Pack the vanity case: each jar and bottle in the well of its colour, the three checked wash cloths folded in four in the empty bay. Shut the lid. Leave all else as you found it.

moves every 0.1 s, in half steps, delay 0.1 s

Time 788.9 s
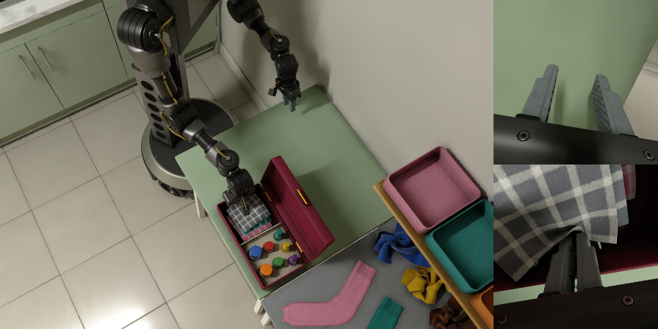C567 R510934396498600503414500450004e460868450 L563927495516595474451531581036e514871575

R500506500500500500507
hold
hold
R500500500
hold
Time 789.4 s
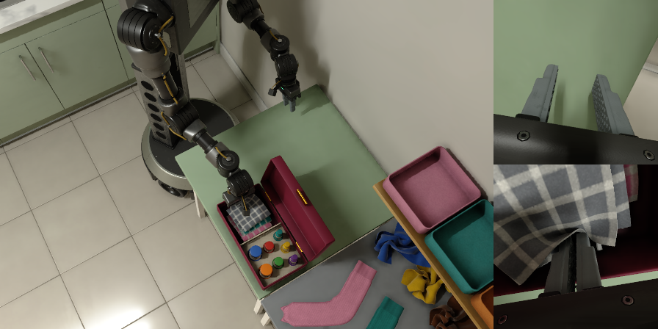C567 R510936396498600503414500450004e460868450 L563927495516595474451531581036e514871575

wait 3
R498500499500500500506
R495500497500500500511
R492500497
R492500497500500500517
R493500495
R493500495499500502506
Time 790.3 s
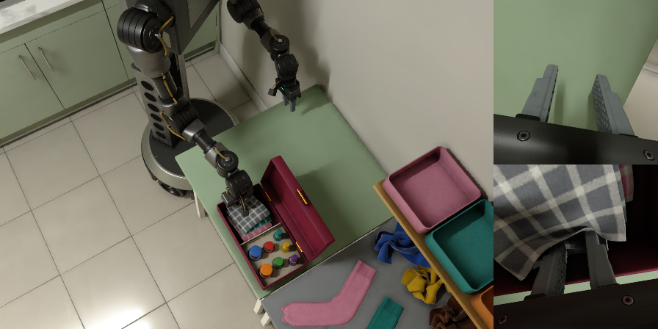C567 R509936395498600503414500450021e459868450 L563927495516595474451531581036e514871575

R493500495
R492500497499500502506
R492500497
R494500498500500500506
R495500497
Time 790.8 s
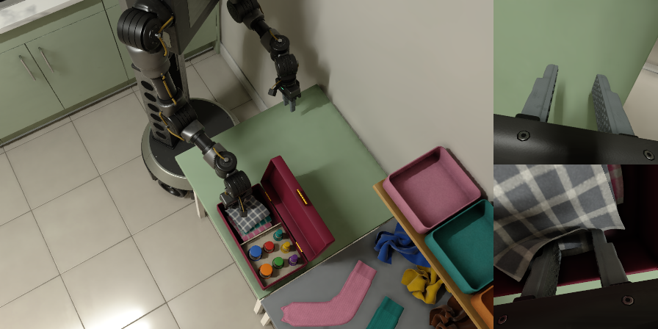C567 R508936394497600503414499450033e458869450 L563927495516595474451531581036e514871575

R495500497
hold
R497500501
hold
hold
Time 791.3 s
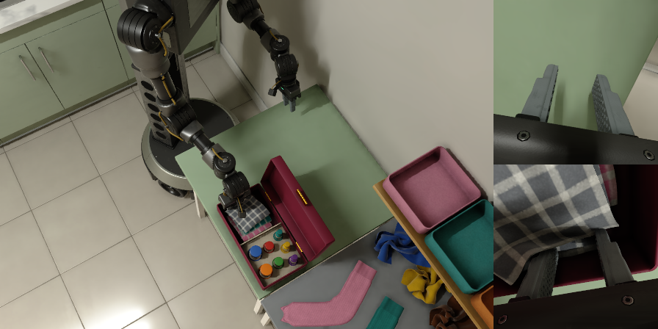C567 R506936394497600503414499450039e458869450 L563927495516595474451531581036e514871575

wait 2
R500498500
R500494500
R500490500
R500488500
R500486500
R501484498
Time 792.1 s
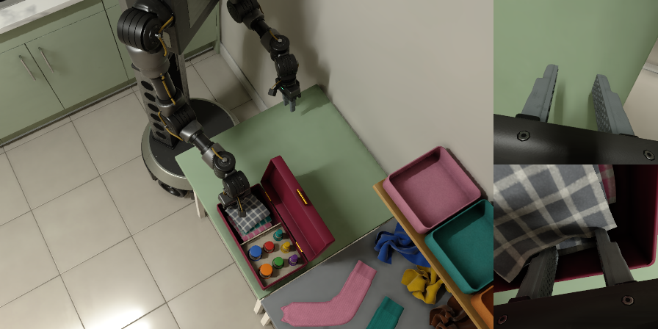C567 R507934394497600503414499449039e457869450 L563927495516595474451531581036e514871575

R501482498
R501480498
R500480500
R500476500
R501476498501500498505
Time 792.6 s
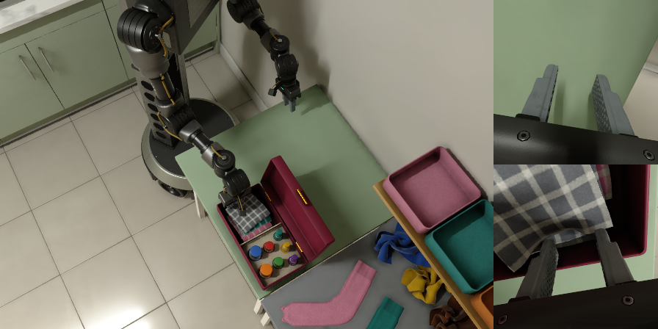C567 R507929393497600503414499450039e456869449 L563927495516595474451531581036e514871575

R504476498
R507476497499500497511
R509476494
R513480492498500499509
R518482491
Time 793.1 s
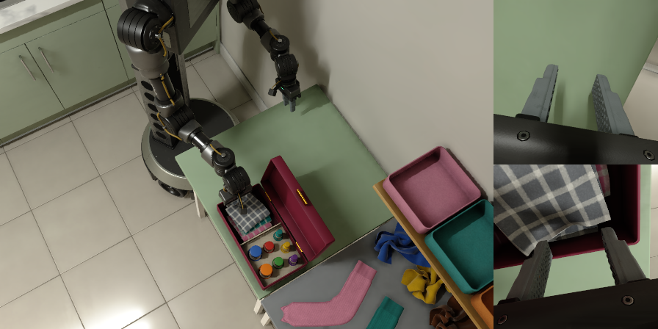C567 R508923393499600503414500450052e456869449 L563927495516595474451531581036e514871575

R520484489498500499509
R518486491497500498500
R515490493
R511492495
R507496497
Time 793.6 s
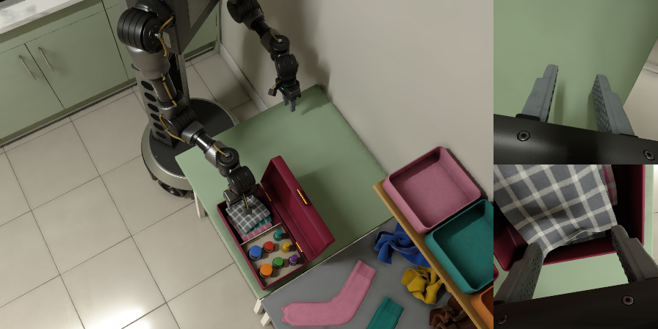C567 R512919390500600501414500450070e459868446 L563927495516595474451531581036e514871575

R503498499
hold
hold
R503494499497498498500
R504484498494498498496
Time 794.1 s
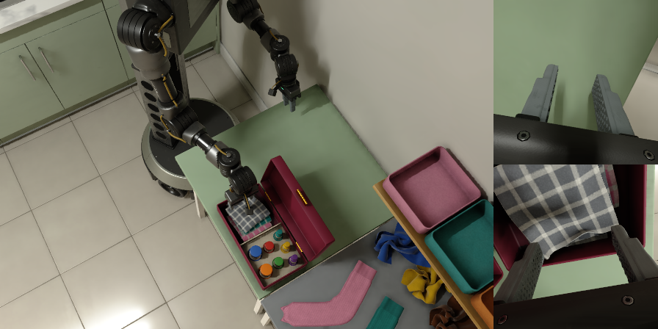C567 R513919390500600500414500449070e459867445 L563927495516595474451531581036e514871575

R506470495488500496500
R508458491485502494492
R512444489480500491500
R516432487474498489495
R520426485472498488500
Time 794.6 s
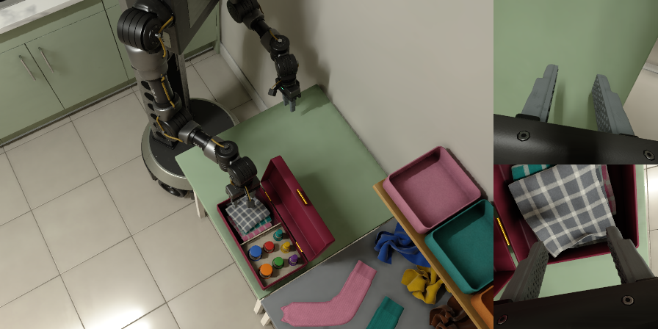C567 R516908388505599487414498449055e455868444 L563927495516595474451531581036e514871575

R525424485474500489496
R529426483479500492500
R534428482481498496496
R540432481483498496500
R543436481487498498496
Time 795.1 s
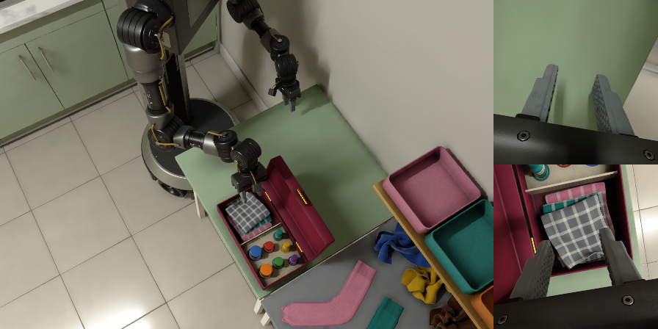C567 R523889384512593466414492449047e449865433 L563927495516595474451531581036e514871575

R544436482488500499500
R547436481488500499500
R550442484488498499500
R552452488490498500500
R556462493493500500500
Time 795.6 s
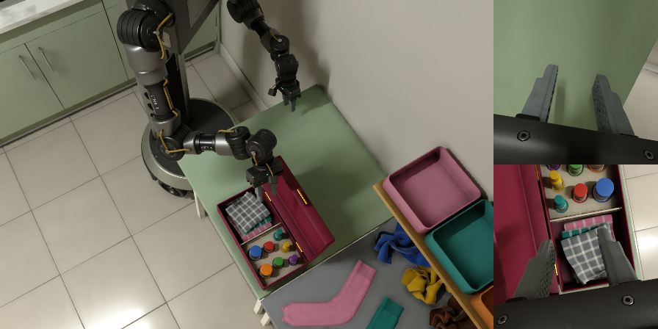C567 R535874379513589456415488449043e458857420 L563927495516595474451531581036e514871575

R560470498494500501494
R564484503
R566490507499500502500
R564498510
R559500509
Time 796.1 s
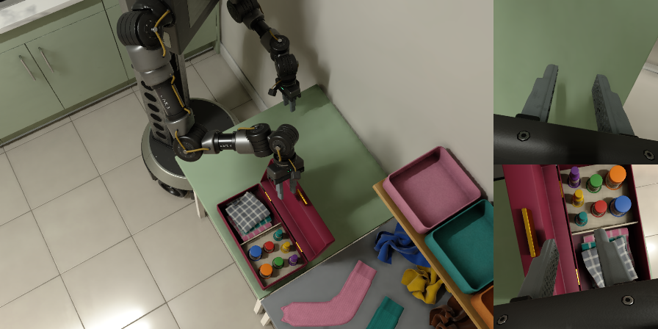C567 R551868379511587453415485450037e472850417 L563927495516595474451531581036e514871575

R551504511
R544504511499500502497
R532506510
R523506509
R515508506
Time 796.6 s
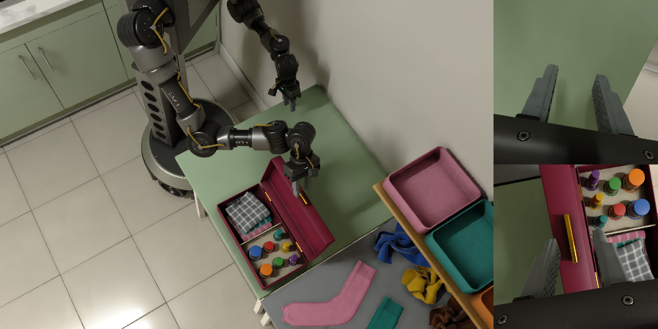C567 R562869381510587452415483451034e483845418 L563927495516595474451531581036e514871575

R509504504
hold
R502500501
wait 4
R497502501500500500497
R497508501500500500507
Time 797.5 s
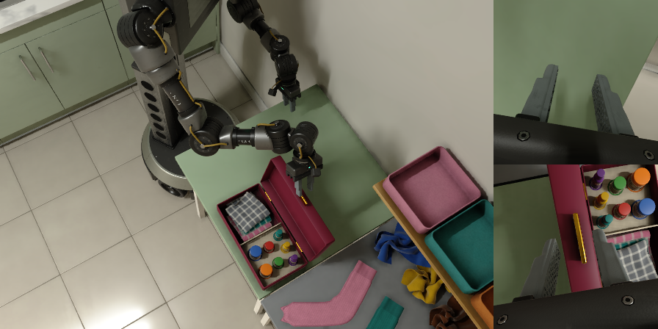C567 R564870382511587453415484450034e485845419 L563927495516595474451531581036e514871575

R498512499500500500490
R497514498500500500496
R496516499500500500493
R496518499
R496518499500500500493
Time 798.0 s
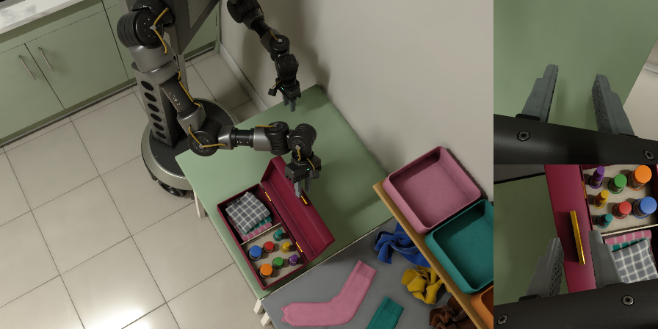C567 R563874382511587453415484450024e484846420 L563927495516595474451531581036e514871575

R496516499
R497516498500500500496
R498512499
R498512499500500500495
R499508502
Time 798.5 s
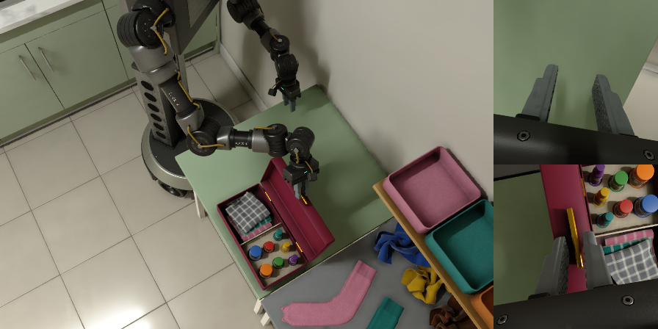C567 R563878382511587453415484450011e482847420 L563927495516595474451531581036e514871575

R499508502
hold
hold
hold
R493500495501500496500
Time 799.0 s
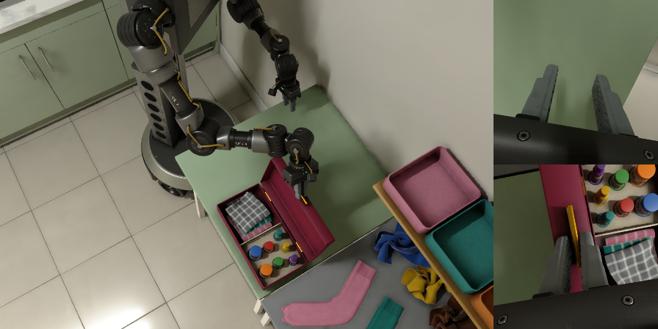C567 R562879382511587453415484450011e482847421 L563927495516595474451531581036e514871575

R489498492503500492500
R479496488506500487500
R474494485509500484500
R468494483511500481500
R465496480512500479500
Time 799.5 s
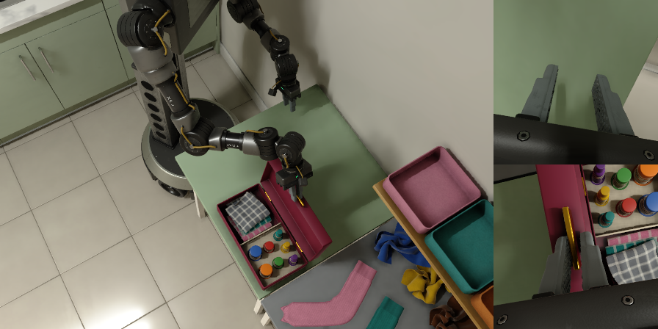C567 R558878379519588457414495450011e477852423 L563927495516595474451531581036e514871575

R463498479512500479500
R466500479511500481500
R464500478511500481500
R464502478512500479500
R464504478512500479500
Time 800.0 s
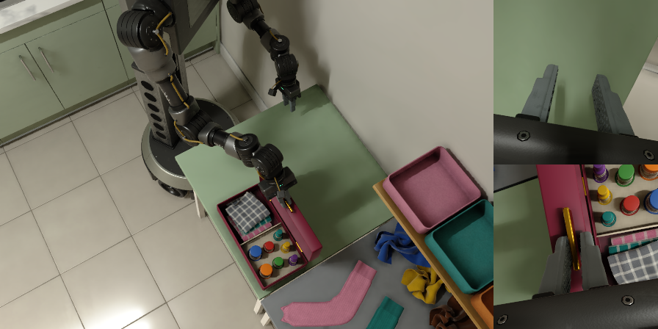C567 R549878374536587467415516450011e473860435 L563927495516595474451531581036e514871575

R463506479512500479503
R466508479511502481500
R469508481511502481507
R474508485511502481500
R479506488510500482504
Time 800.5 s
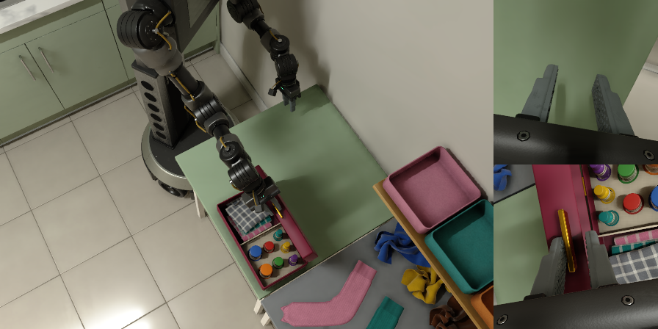C567 R541879369551583475419535453021e485859451 L563927495516595474451531581036e514871575

R484506491508500489500
R487504494506500492500
hold
R498500499501502498500
hold
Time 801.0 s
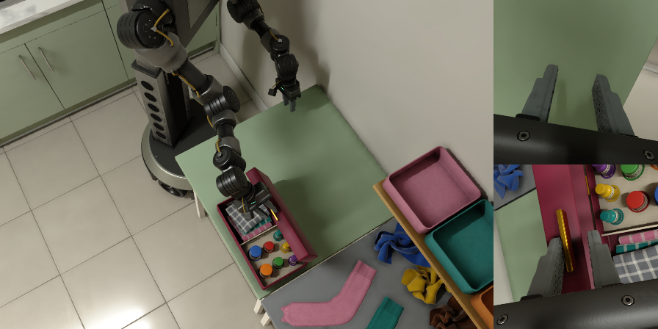C567 R537881367560578481424547455025e495852454 L563927495516595474451531581036e514871575

hold
R498500499499500502494
R497502498499500502488
R492504494501500498500
R489506492503500495500
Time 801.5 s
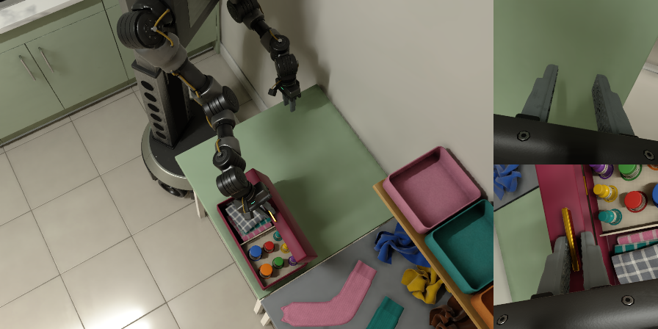C567 R537881367559578480423546455013e495853454 L563927495516595474451531581036e514871575

R481508489507500490500
R476512486507500486500
R473518483510500482500
R471522482511500481500
R470520484513500482500
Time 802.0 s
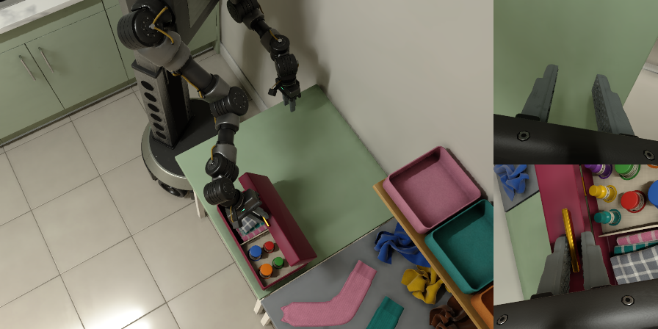C567 R531885363568572485430558459013e502846450 L563927495516595474451531581036e514871575

R474520485513500482500
R479518488510500485500
R484514491505500489500
R491508496503500495500
hold
